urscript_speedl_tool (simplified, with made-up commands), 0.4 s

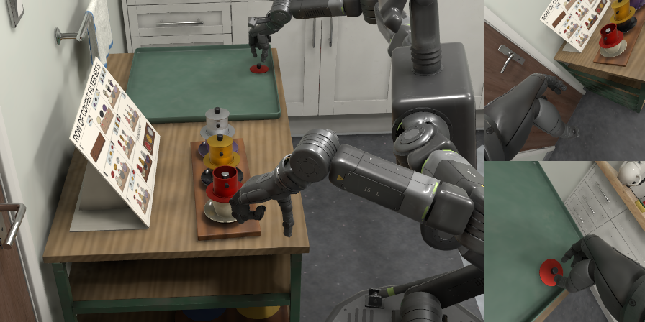R 32 1043 2189, 0 100 0, -57 0 82, 15, tips 15 26 124, 15 69 126, 6 43 74, -10 40 66, -22 40 59. L 23 858 1073, 0 100 0, 87 0 -50, 80, tips 15 1 125, 24 -95 126, 6 -94 125, -10 -40 66, -21 -39 60. Base. Camera 1099, -1 56 83, 100 2 0

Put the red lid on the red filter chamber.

right: speedl(in_tool([-0.001, -0.001, 0.045, 0.00, 0.00, 0.00]), a=5)
right: rq_move(214)
right: set_thumb([0.000, 0.000, 0.000])
right: set_index([0.000, 0.000, 0.000])
right: set_middle([0.000, 0.000, 0.000])
right: set_ring([0.000, 0.000, 0.000])
right: set_little([0.000, 0.000, 0.000])
left: speedl(in_tool([0.000, 0.000, 0.000, 0.00, 0.00, 0.00]), a=5)
left: rq_move(40)
left: set_thumb([0.000, 0.000, 0.000])
left: set_index([0.000, 0.000, 0.000])
left: set_middle([0.000, 0.000, 0.000])
left: set_ring([0.000, 0.000, 0.000])
left: set_little([0.000, 0.000, 0.000])
set_base([0.000, 0.000, 0.000])
